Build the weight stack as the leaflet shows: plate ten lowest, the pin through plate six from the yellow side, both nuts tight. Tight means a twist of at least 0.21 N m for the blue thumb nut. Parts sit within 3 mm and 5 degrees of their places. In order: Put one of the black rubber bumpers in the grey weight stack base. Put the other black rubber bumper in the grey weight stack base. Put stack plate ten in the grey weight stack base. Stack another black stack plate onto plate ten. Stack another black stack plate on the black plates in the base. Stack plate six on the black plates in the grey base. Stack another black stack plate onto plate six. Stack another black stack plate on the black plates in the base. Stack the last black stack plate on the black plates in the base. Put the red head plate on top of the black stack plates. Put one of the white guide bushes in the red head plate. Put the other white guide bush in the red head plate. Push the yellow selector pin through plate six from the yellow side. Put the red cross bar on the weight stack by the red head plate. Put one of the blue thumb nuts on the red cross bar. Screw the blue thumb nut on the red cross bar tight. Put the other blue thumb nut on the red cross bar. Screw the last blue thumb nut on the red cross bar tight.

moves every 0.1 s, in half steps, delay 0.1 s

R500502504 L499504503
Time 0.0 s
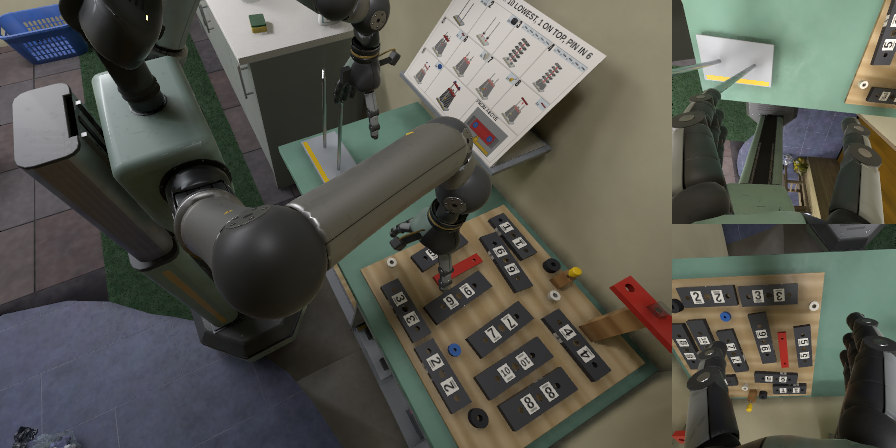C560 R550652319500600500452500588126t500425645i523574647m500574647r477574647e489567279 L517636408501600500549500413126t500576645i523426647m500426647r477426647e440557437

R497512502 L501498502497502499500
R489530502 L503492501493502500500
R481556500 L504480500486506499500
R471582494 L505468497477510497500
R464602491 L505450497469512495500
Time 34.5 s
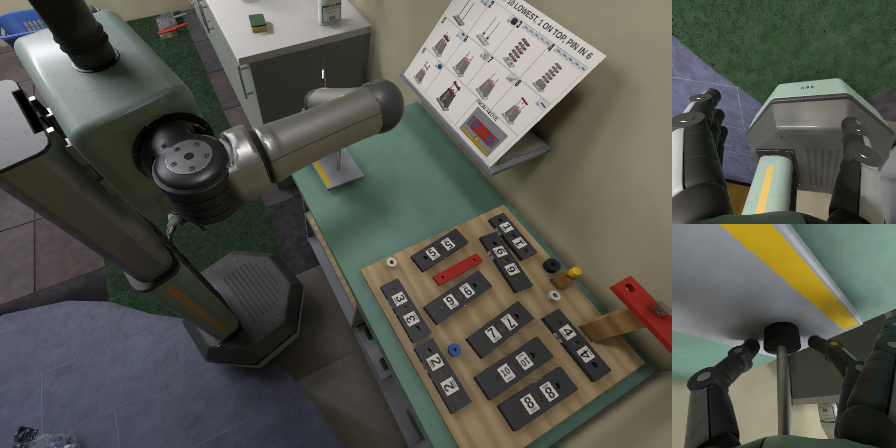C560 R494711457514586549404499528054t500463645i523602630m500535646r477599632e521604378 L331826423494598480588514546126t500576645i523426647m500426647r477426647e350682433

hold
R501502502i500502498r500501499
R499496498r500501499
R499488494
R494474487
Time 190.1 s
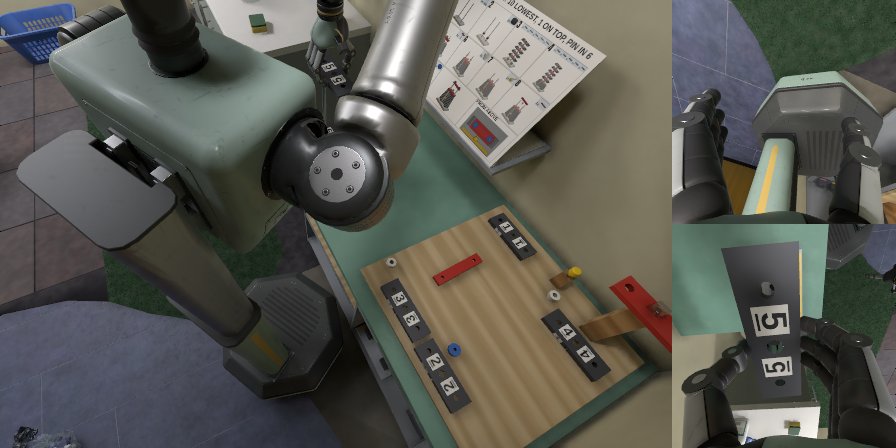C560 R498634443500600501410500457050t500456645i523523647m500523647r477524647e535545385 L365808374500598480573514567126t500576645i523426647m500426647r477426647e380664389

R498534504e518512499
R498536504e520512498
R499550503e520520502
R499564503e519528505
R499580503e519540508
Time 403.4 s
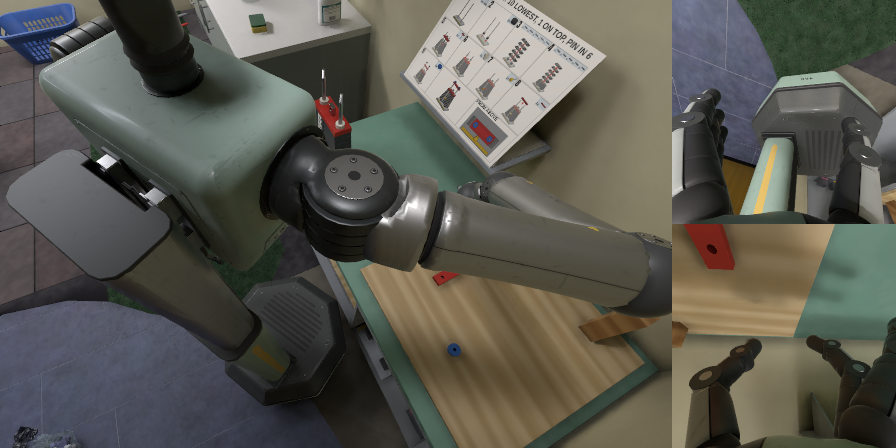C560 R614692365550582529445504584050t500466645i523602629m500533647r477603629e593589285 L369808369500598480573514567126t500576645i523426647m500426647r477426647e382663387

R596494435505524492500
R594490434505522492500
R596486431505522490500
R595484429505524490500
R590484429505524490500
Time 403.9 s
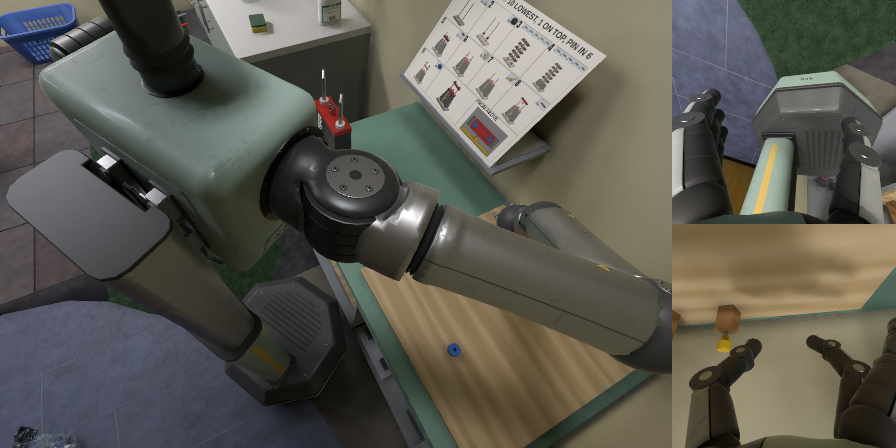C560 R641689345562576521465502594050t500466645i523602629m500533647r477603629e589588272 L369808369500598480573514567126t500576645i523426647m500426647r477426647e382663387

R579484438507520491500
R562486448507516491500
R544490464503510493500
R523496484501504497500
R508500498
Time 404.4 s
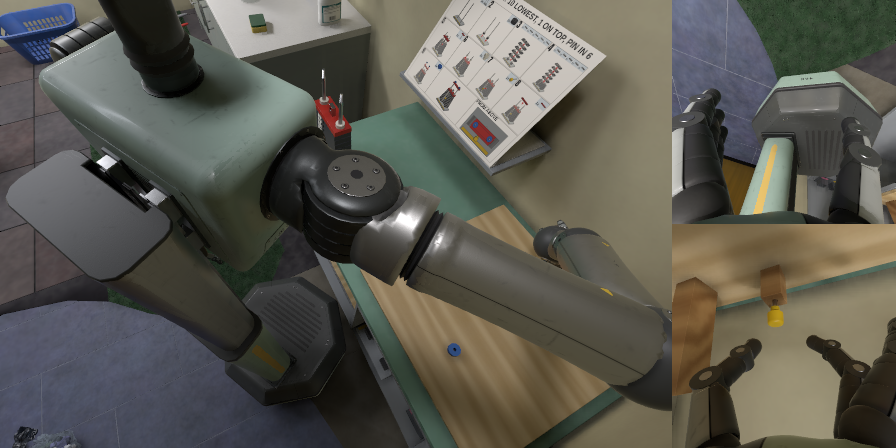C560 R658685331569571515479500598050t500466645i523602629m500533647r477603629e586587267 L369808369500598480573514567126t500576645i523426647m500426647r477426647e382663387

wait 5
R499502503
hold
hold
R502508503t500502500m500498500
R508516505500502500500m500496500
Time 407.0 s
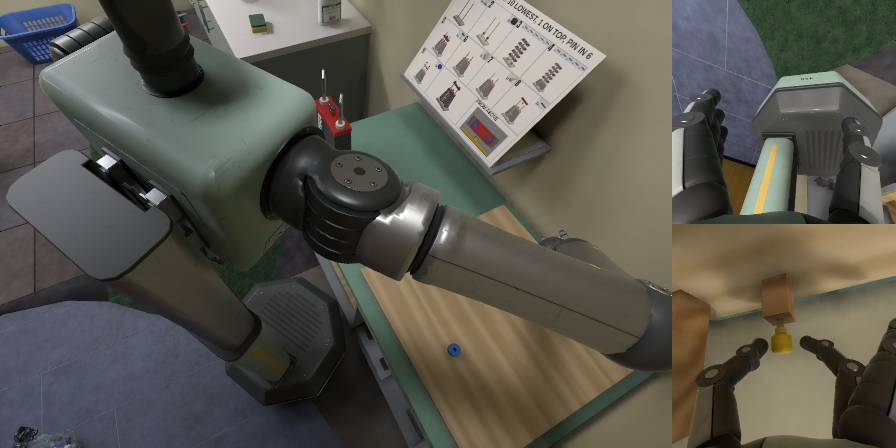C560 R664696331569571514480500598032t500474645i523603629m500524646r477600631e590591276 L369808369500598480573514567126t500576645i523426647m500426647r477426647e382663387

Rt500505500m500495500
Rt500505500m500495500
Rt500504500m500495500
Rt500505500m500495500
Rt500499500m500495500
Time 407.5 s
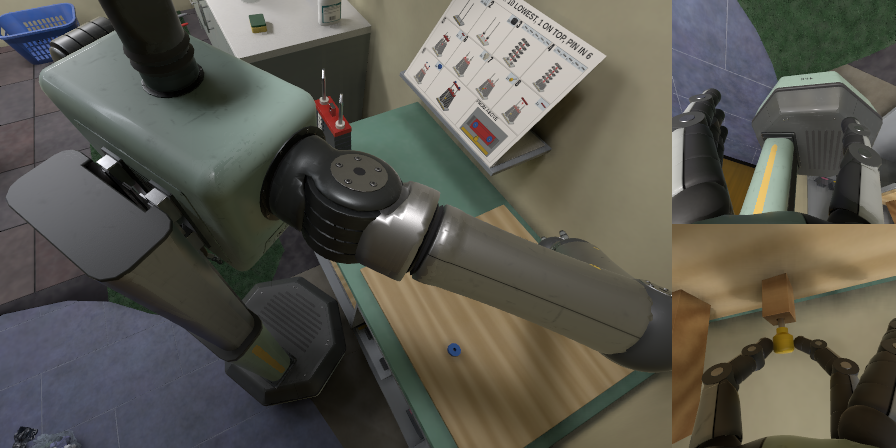C560 R664696331569571514480500598020t500480645i523603629m500518647r477600631e590591276 L369808369500598480573514567126t500576645i523426647m500426647r477426647e382663387

Rt500504498i500499501m500493497r500502498
Rt500514495i500496503m500479491r500499501
Rt500523490i500494505m500469483r500496503
Rt500524489i500494505m500468482r500494505
Rt500524489i500494505m500467482r500493505
Ri500494505r500494505
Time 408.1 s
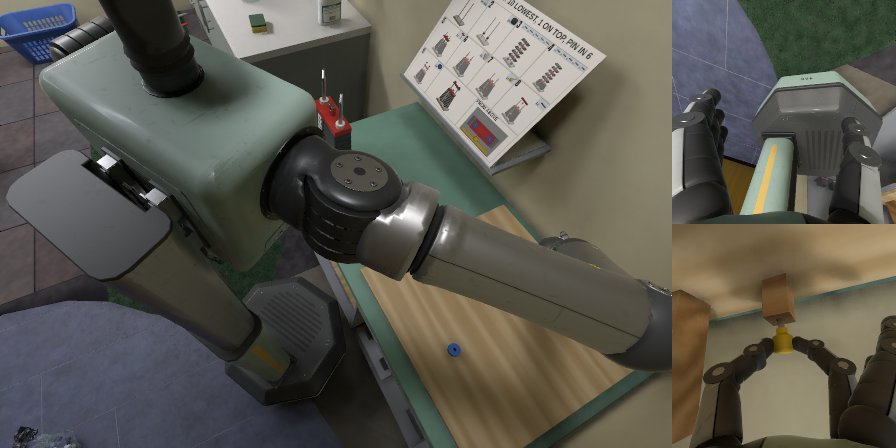C560 R664696331569571514480500598016t500481644i523597634m500515646r477596635e590591276 L369808369500598480573514567126t500576645i523426647m500426647r477426647e382663387

Ri500493505r500494504
Ri500493505r500494504
hold
R499498503i500495503m500467481r500496502
R499492503
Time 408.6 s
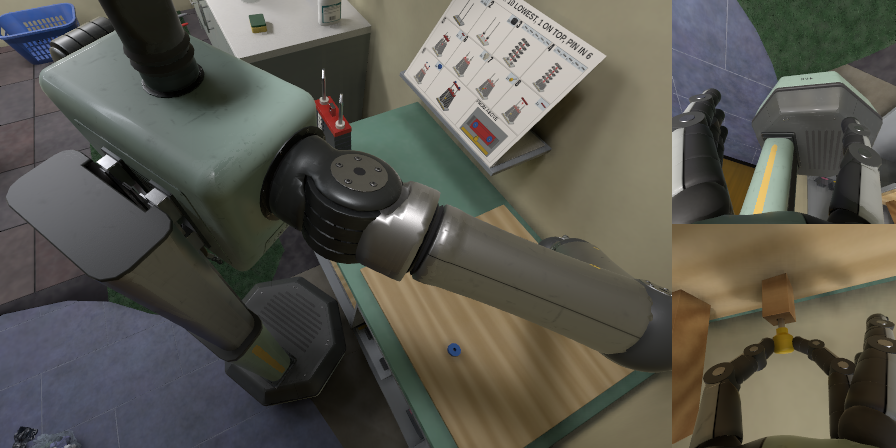C560 R664696331569571514480500598016t500482644i523589640m500515646r477587641e590591276 L369808369500598480573514567126t500576645i523426647m500426647r477426647e382663387

R502478503i500498501r500497501
R502464503i500498501r500496502
R499452503i500497501r500495502
R493444509r500495502
R476450522497500499500i500497501r500496502
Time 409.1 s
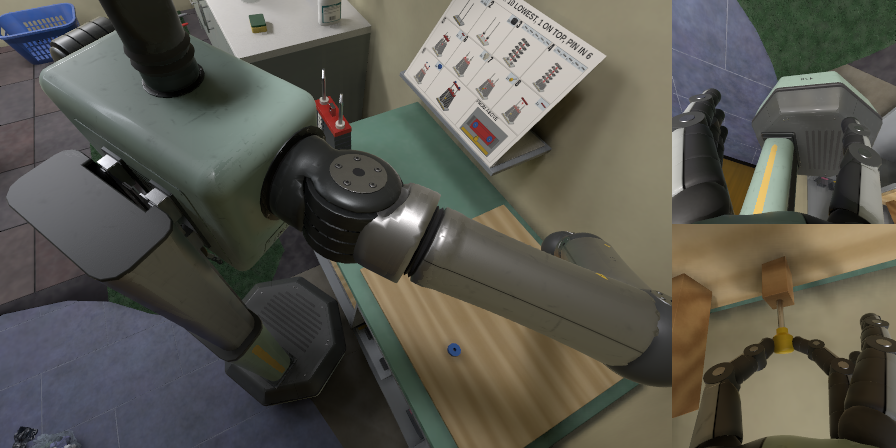C560 R664687331569571514480499598016t500482644i523583643m500515646r477581644e588588270 L369808369500598480573514567126t500576645i523426647m500426647r477426647e382663387

R456458540i500496502
R430472558
R413486569
R401500569
R395512563
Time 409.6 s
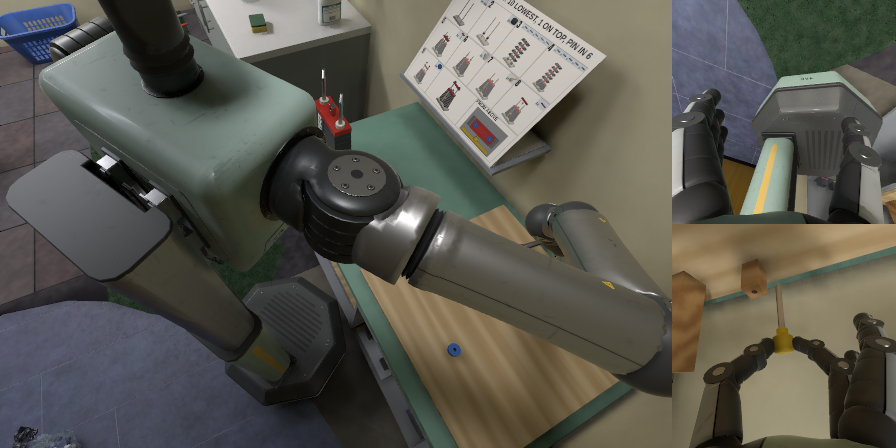C560 R647678344570571514480500598016t500482644i523579645m500515646r477578645e589588273 L369808369500598480573514567126t500576645i523426647m500426647r477426647e382663387

R393522548e511502526
R394528533
R395526523
R395528516
R413518515
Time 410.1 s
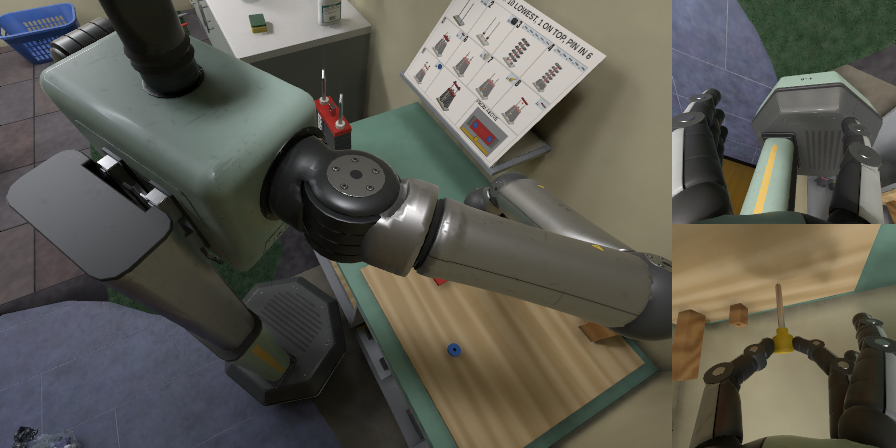C560 R618684353570570514480500598016t500482644i523579645m500515646r477578645e594592289 L369808369500598480573514567126t500576645i523426647m500426647r477426647e382663387

R428508516e509520553
R431506518499500503500e510502583 Le490496499
R440506524500500504500e509462616
R467498522498502501500e500428628
R485492518e490430604
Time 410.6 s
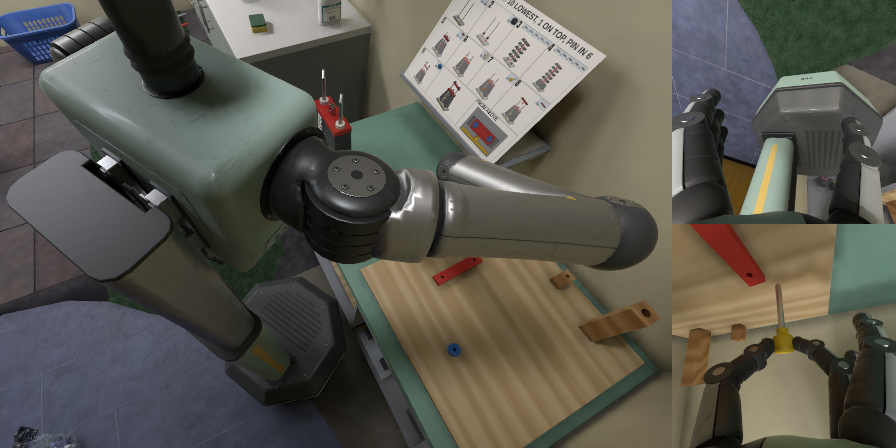C560 R599685358568571516479499598016t500482644i523579645m500515646r477578645e595588318 L369808369500598480573514567126t500576645i523426647m500426647r477426647e382663387

R488494514e487452580 Le489496502
R483496515497502499500e482464571
R481494519e478468569
R482496520e477472563
R484494528e476474557
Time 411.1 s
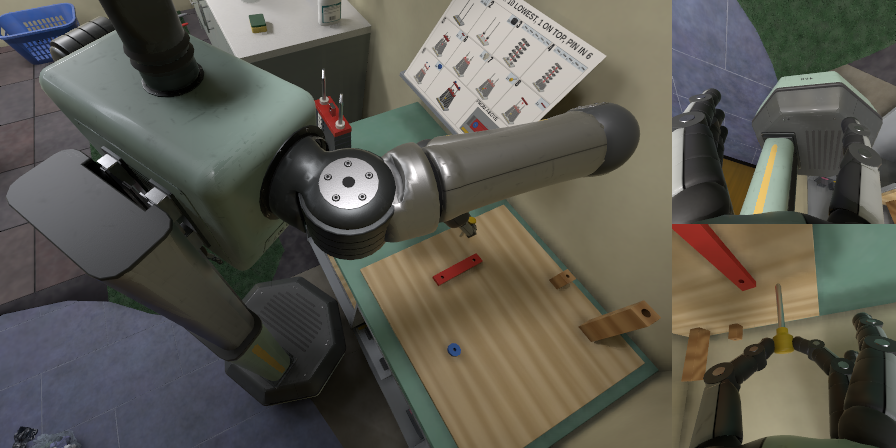C560 R594683362569571514480500598016t500482644i523579645m500515646r477578645e589578340 L369808369500598480573514567126t500576645i523426647m500426647r477426647e382663388

R488494531
R494498520
hold
hold
hold
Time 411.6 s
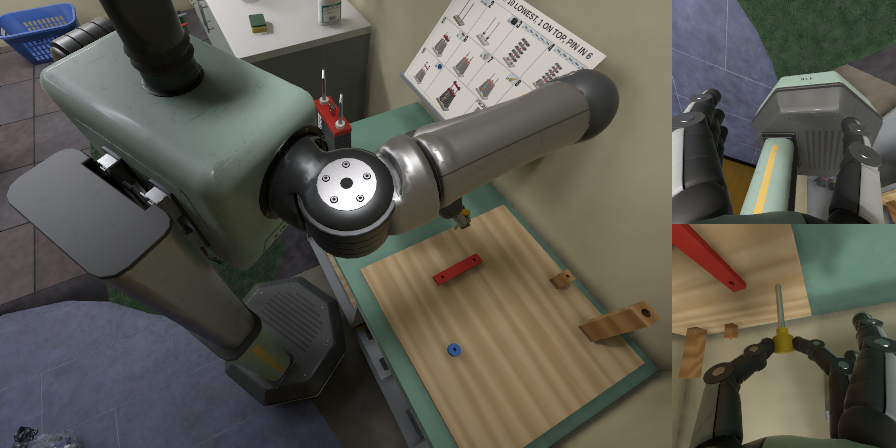C560 R592681366569571514480500598016t500482644i523579645m500515646r477578645e586576345 L369808369500598480573514567126t500576645i523426647m500426647r477426647e382663387

hold
hold
R503502505
hold
hold
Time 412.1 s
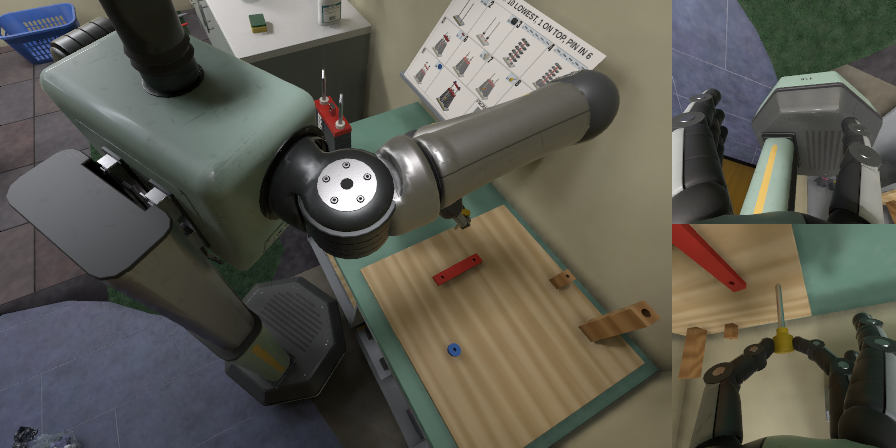C560 R592681366569571514480500598016t500482644i523579645m500515646r477578645e586576345 L369808369500598480573514567126t500576645i523426647m500426647r477426647e382663387

hold
B500502499
B500508495
B500516490
B500525485
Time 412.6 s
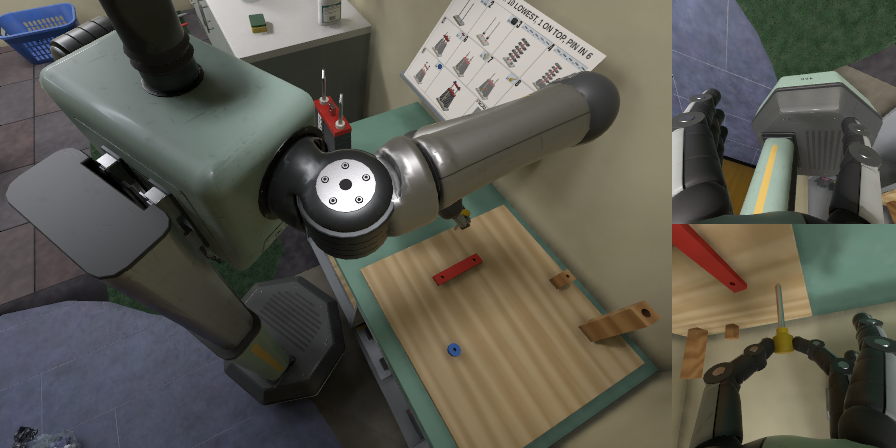C560 R591682366569571513481500598016t500482644i523579645m500515646r477578645e584576346 L367807371499598480574514566126t500576645i523426647m500426647r477426647e380663390

B500533481
B500540478
L490516503 B499545475
L497514502 B498551471
B498556467
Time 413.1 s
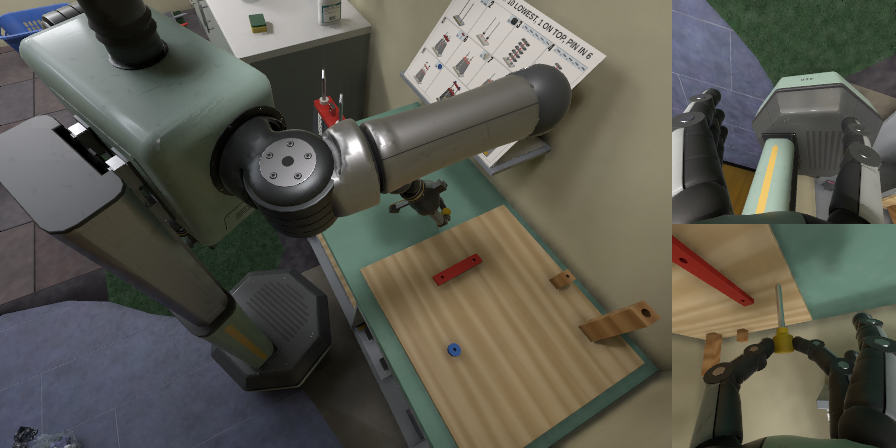C560 R574681366570571507490500600016t500482644i523579645m500515646r477578645e566576348 L353808392498598480580514558126t500576645i523426647m500426647r477426647e369664407

B499560464
B501567462
B499571462
B500571460
B501570458
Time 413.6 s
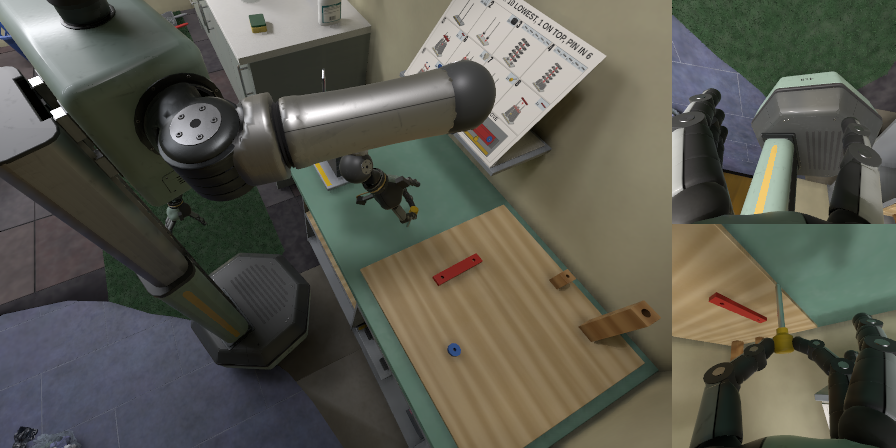C560 R551681369570571496505501600016t500482644i523579645m500515646r477578645e540576352 L335808426495598480587514546126t500576645i523426647m500426647r477426647e353664438

B503571456
B502572457
B504571459
L502504499 B503566460
L499500498 B502561463
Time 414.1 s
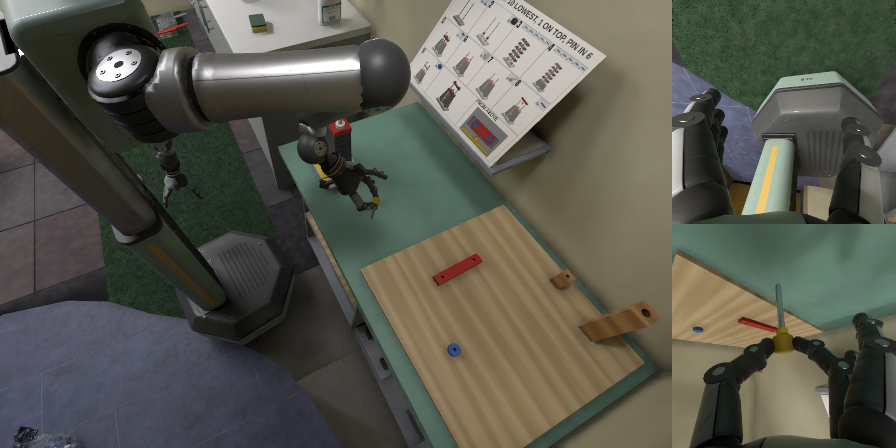C560 R527682376569571485520501598016t500482644i523579645m500515646r477578645e513576357 L323808466491598481594515532126t500576645i523426647m500426647r477426647e341664475

L498500497 B500558465
B499553468
B499547472
B500541476
B501533480
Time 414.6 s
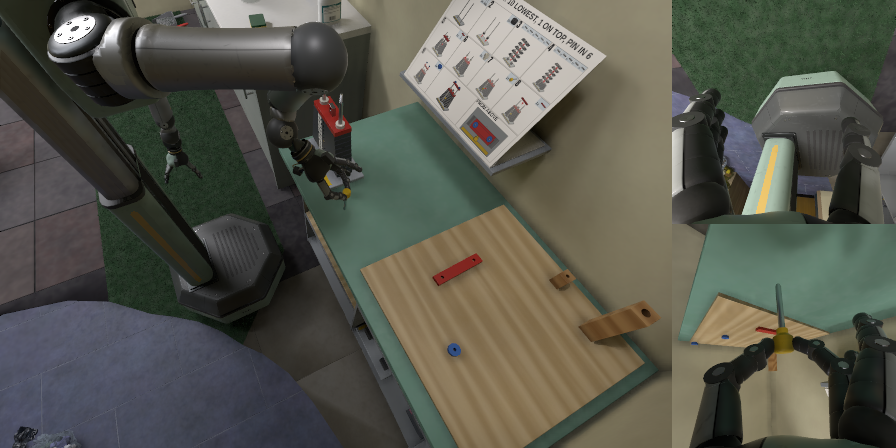C560 R509681382567571477531501595016t500482644i523579645m500515646r477578645e493576365 L316808495490598482597514521126t500576645i523426647m500426647r477426647e336663505

B501526483
B500519489
B498511494
R495498508499500498500
hold
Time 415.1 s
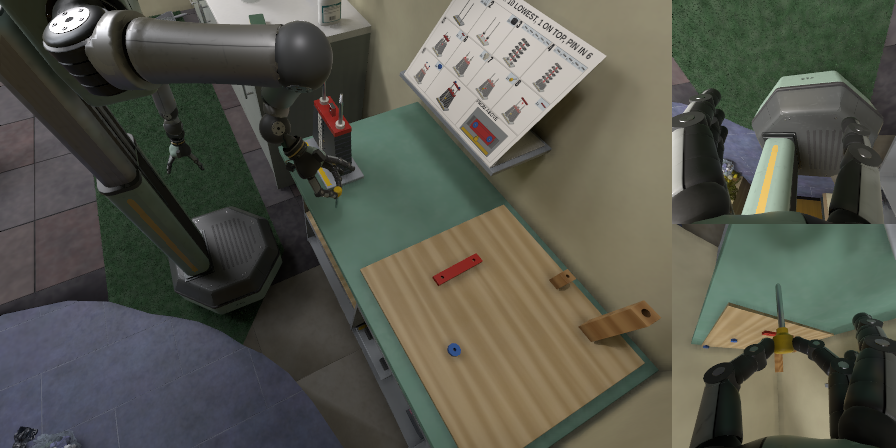C560 R504681383566571475535500594016t500482644i523579645m500515646r477578645e487576369 L315808504489598483597514517126t500576645i523426647m500426647r477426647e336663513

hold
hold
hold
hold
hold
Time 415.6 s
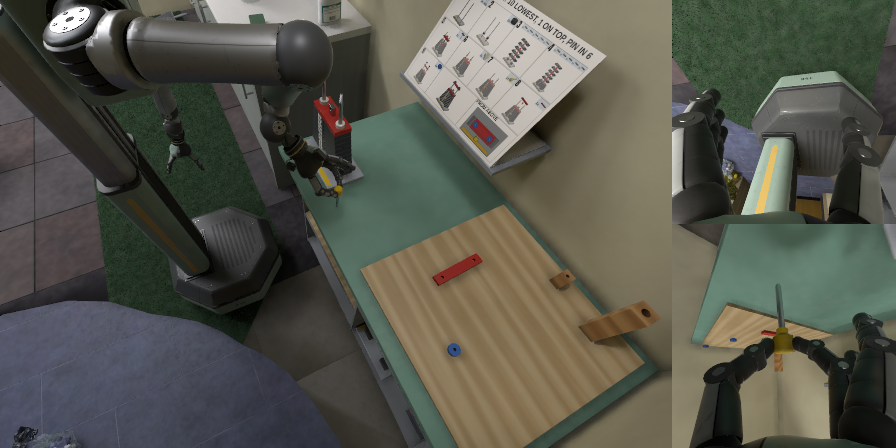C560 R504682383566571475535500594016t500482644i523579645m500515646r477578645e488577369 L316808504489598483597514517126t500576645i523426647m500426647r477426647e336663513

hold
hold
R506498499492490502500
R519494496485478507500
R532490495477466509500
R543488493469454511500
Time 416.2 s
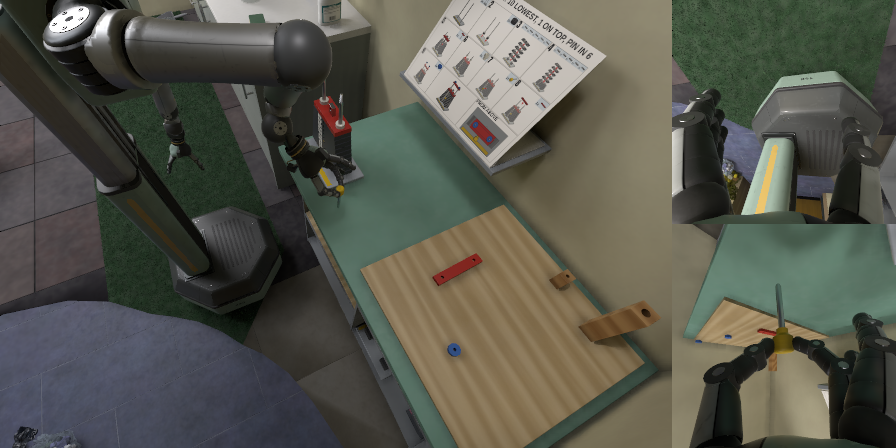C560 R508681383566571477525509597016t500482644i523579645m500515646r477578645e487574362 L316808504489598483597514517126t500576645i523426647m500426647r477426647e336663513

R545492497466448513500e474476406
R546496503463446513500e470488408
R540502509462444511500e471500421
R518514522460436510500e477518435
R493524535455432511500e480538447
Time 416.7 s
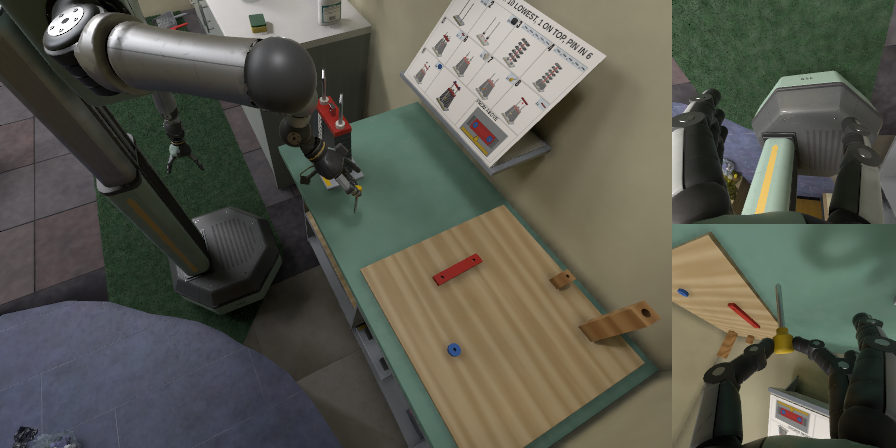C560 R520680383567573485475541588016t500482644i523579645m500515646r477578645e481573344 L316808504489598483597514517126t500576645i523426647m500426647r477426647e336663513

R465526539452430510500e484546458 Le498494513
R447524539452426506500e486542464
R437520538454426505500e482540462
R437514538453428503500e482540466 Le499492517
R436512536452428498500e482536471
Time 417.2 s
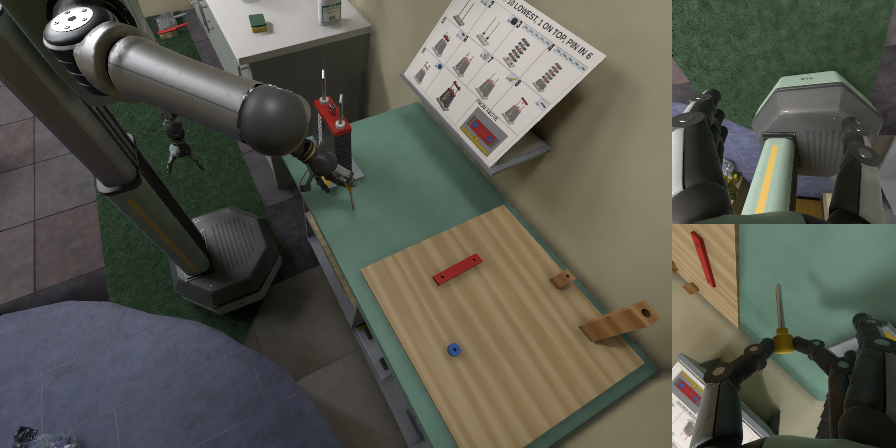C560 R509687393567574498430565530016t500482644i523579645m500515646r477578645e479586337 L316808505489598483597514517126t500576645i523426647m500426647r477426647e336663513

R434510537451426497500e485532479 Le497494511
R433506540451428497500e497520495
R432504543452428494500e517496532
R432504546453426491500e532484560
R436504545453428491500e528502565 Le499494514
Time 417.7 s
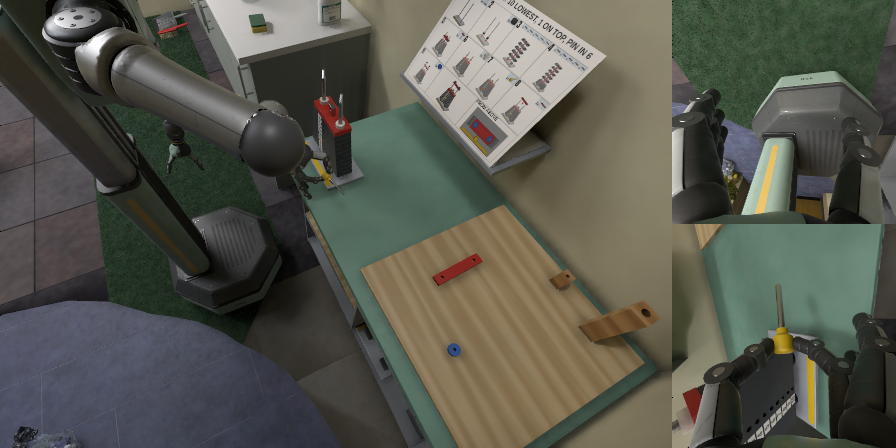C560 R491689403567573510439563452016t500482644i523579645m500515646r477578645e481591343 L316807504489598483597514517126t500576645i523426647m500426647r477426647e336663514

R436504548452428489500e513544548
R437504550454430486500e491580512
R439506551454428481500e475592489
R443506548453428479500e475578494
R447508551454428478500e484560516
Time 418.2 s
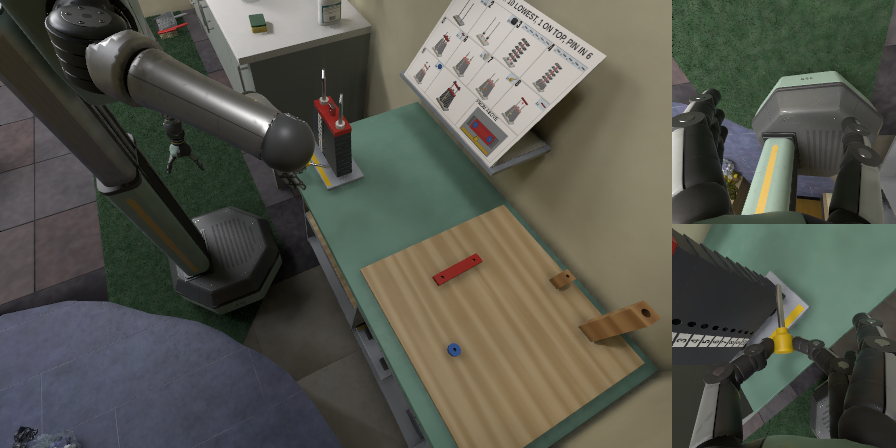C560 R475691416565572522495533406016t500482644i523579645m500515646r477578645e479611349 L316808504489598483597514517126t500576645i523426647m500426647r477426647e336663513

R453508549459434478500e496536533
R464508541468448482500e499520529
R473506528478466487500e498512515 Le499494510
R481504516489482493500e496508505
R491502508496494498500e498502497
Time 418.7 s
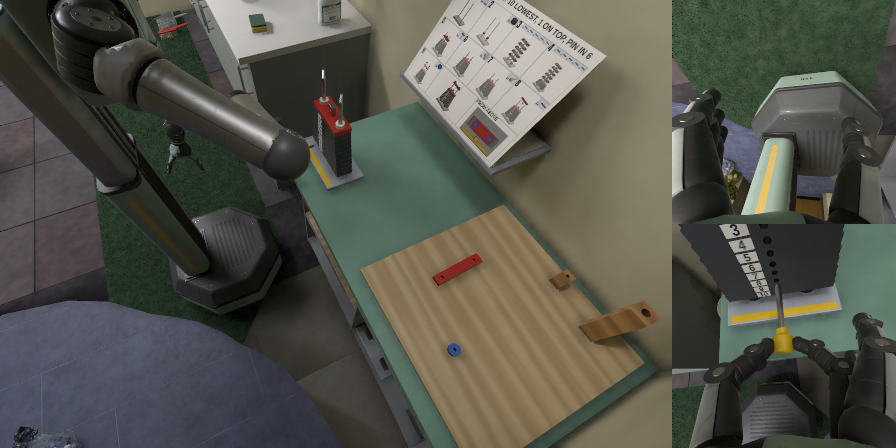C560 R466692426563571531543500410016t500482644i523579645m500515646r477578645e477619355 L316808505489598483597514517126t500576645i523426647m500426647r477426647e336663513

R496502505e499498494
Re500494493
hold
hold
hold
hold
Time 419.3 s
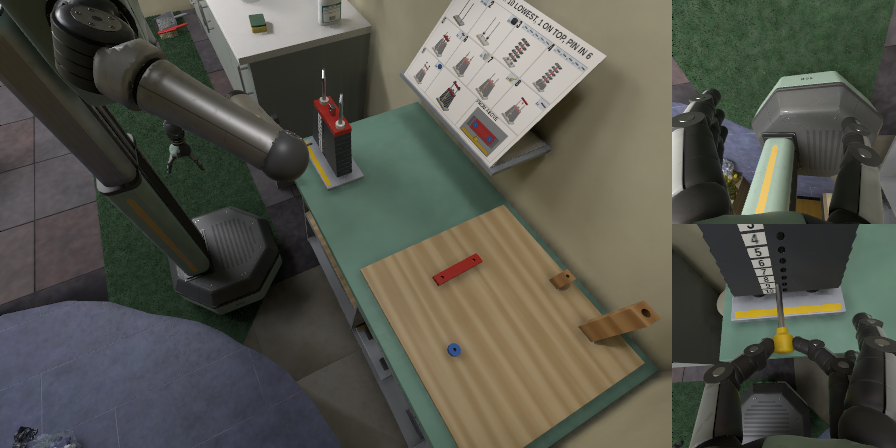C560 R465692427563571531544500410016t500482644i523579645m500515646r477578645e477619356 L316808504489598483597514517126t500576645i523426647m500426647r477426647e336663513

R496502500
R495500499
R495500499
hold
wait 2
R505502504
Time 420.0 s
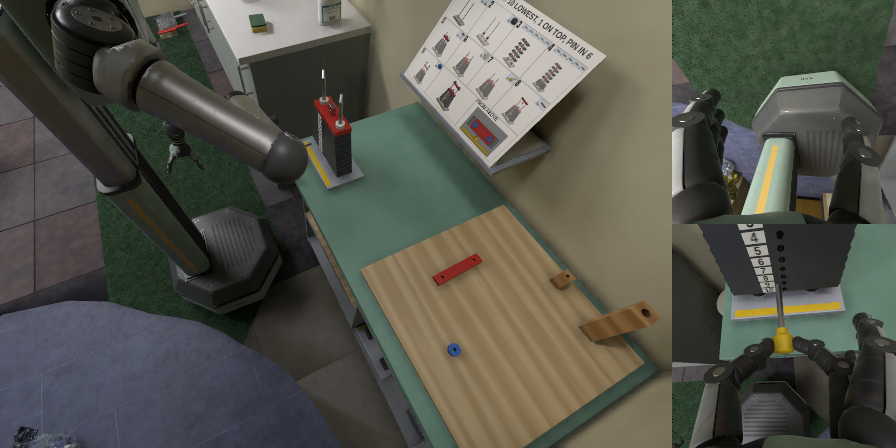C560 R465692426563571531544500410016t500482644i523579645m500515646r477578645e477620355 L316808504489598483597514517126t500576645i523426647m500426647r477426647e336663513

R513502506500502500500
R525500511497504499500
R532500511497504499500
R530500510
R523500512500502500500
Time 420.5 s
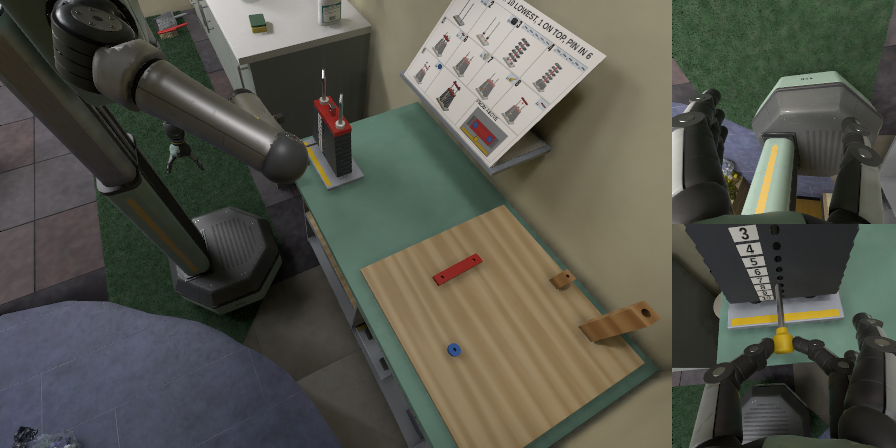C560 R471692428564571529542499409016t500482644i523579645m500515646r477578645e479617357 L316807504489598483597514517126t500576645i523426647m500426647r477426647e336663513

R514502508
R508502505
hold
hold
R498502501
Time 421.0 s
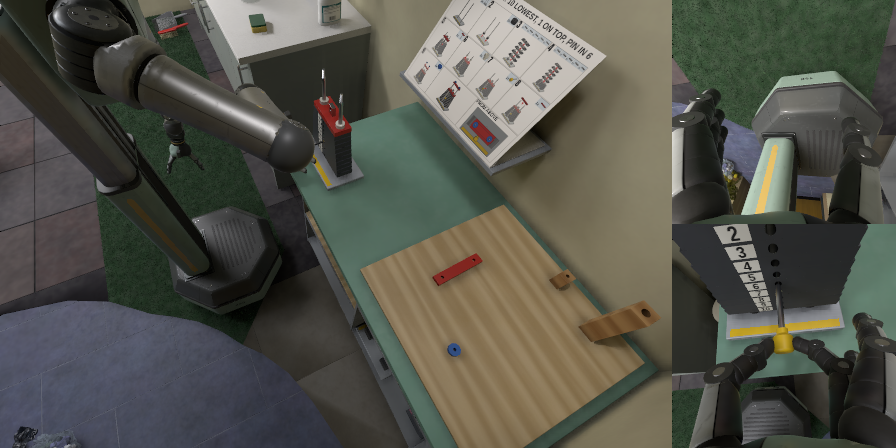C560 R474692430564571528541499409016t500482644i523579645m500515646r477578645e480615358 L316808504489598483597514517126t500576645i523426647m500426647r477426647e336663513

hold
hold
R499502503
R502502503
R509502507
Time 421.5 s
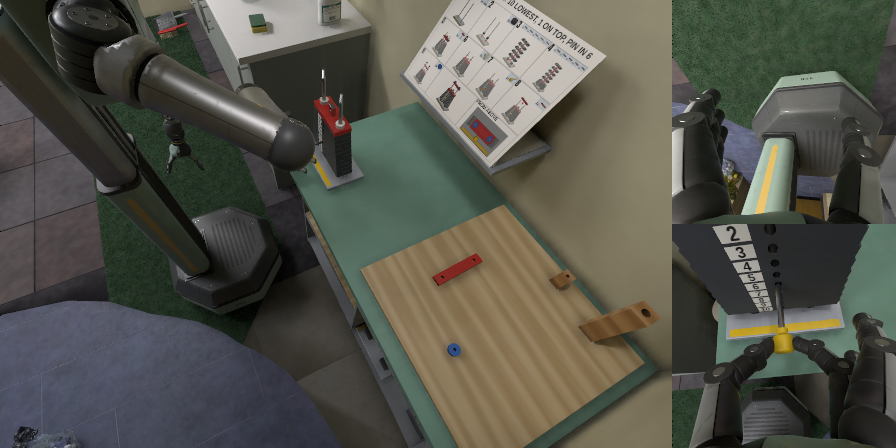C560 R474692430564571528541499409016t500482644i523579645m500515646r477578645e480614359 L316808504489598483597514517126t500576645i523426647m500426647r477426647e336663513

R512502509
R519502512
R523502514
R528502516498500501500
R528502516
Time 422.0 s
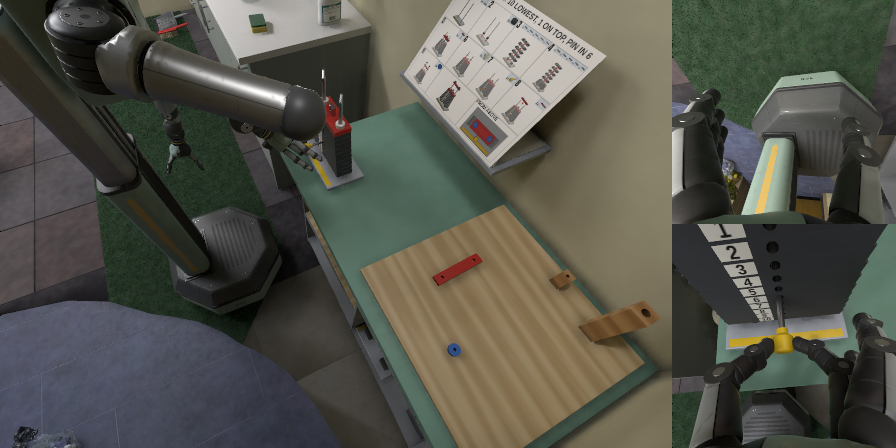C560 R480692433564571528541499409016t500482644i523579645m500515646r477578645e486601372 L316808504489598483597514517126t500576645i523426647m500426647r477426647e336663513

R528500516
R525500515
R522500513500498500500
R516502511
R511502510e501484490
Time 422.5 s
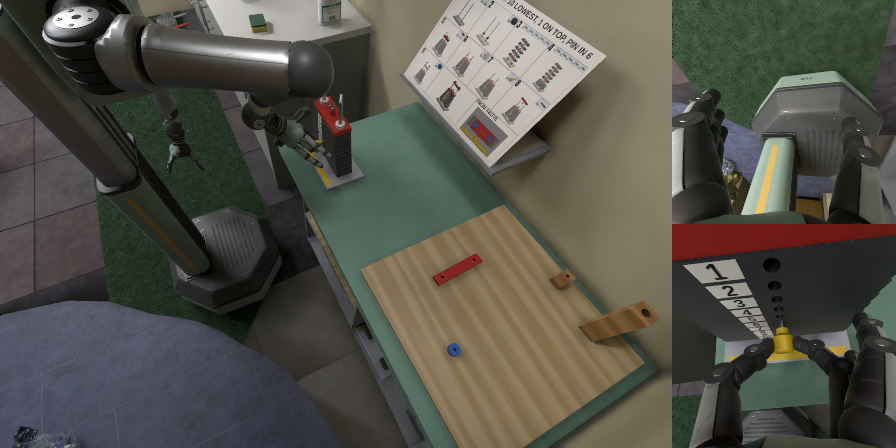C560 R488692436564571529542499409016t500482644i523579645m500515646r477578645e488588379 L316808504489598483597514517126t500576645i523426647m500426647r477426647e336663513

R504502507e500498477
hold
hold
hold
Rt500518493i500499500m500474488
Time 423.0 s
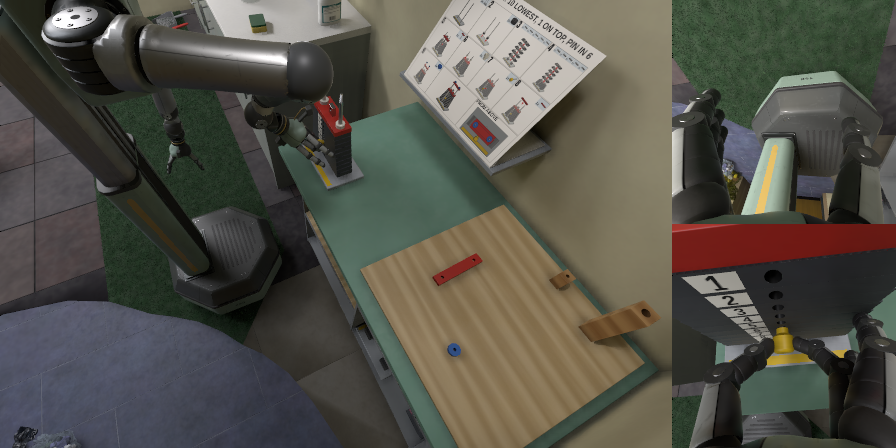C560 R488692437564571529541499409016t500482644i523579645m500515646r477578645e488589377 L316808504489598483597514517126t500576645i523426647m500426647r477426647e336663512

Rt500506498m500491497
Rt500499500i500500501m500500501
Ri500500501m500501500
Rt500499500i500499500
Rt500499500i500499500m500500499
Rt500497500m500502499
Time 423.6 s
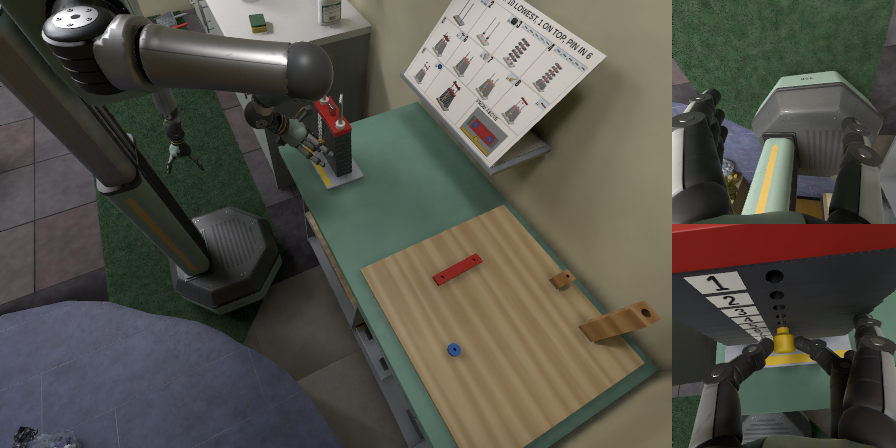C560 R488692437564571529542499409021t500480644i523579645m500518646r477578645e488589377 L316808504489598483597514517126t500576645i523426647m500426647r477426647e336663512

Rt500492500i500505497m500507500r500508496
Rt500487500i500512493m500512500r500514492
Rt500490500i500513492r500514492
Rt500495500i500519487m500506500r500513491
Ri500513491r500512491
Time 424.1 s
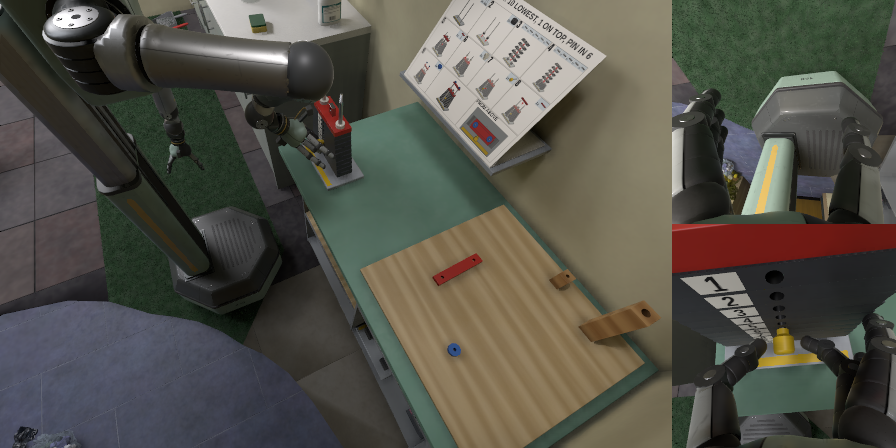C560 R489692437564571529542499409042t500469645i523591638m500529646r477591638e488589377 L316808504489598483597514517126t500576645i523426647m500426647r477426647e336663512

Ri500509493r500509493
R489500497r500506495
R479500492
R465500481499500503500
R459500466497500507500t500498500m500502500
